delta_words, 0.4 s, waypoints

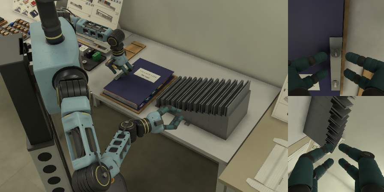R 62 1041 1027, 86 14 48, -22 -76 61, 9, tips 19 -13 131, 19 13 131, -19 13 131, -19 -13 131. L -195 1164 1456, 0 100 0, -79 0 62, 30, tips 19 23 110, 19 -23 109, -19 -23 109, -19 23 110. Base. Camera 1211, -5 67 74, 100 7 0

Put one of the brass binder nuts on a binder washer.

R right 0 close 1t500501500i500499500m500500500r500501500 L left 1 up 12 away 151 open 3t500502500i500498500m500498500r500502500 B500500500
